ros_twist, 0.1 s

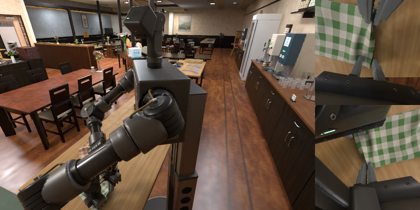R 302 45 40, 10 9 -99, 68 -73 0, 5. L 367 121 14, 3 -4 -100, -68 73 -5, 28. Base. Camera 161 645 841, -17 -88 -45, -98 19 0

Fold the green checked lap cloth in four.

right_twist: {linear: {x: 0.000, y: 0.000, z: 0.000}, angular: {x: 0.00, y: 0.00, z: 0.00}}
right_gripper: {position: 0.006}
left_twist: {linear: {x: 0.006, y: -0.006, z: -0.001}, angular: {x: -0.02, y: -0.06, z: 0.00}}
left_gripper: {position: 0.024}
cmd_vel: {linear: {x: 0.000, y: 0.000}, angular: {z: 0.00}}
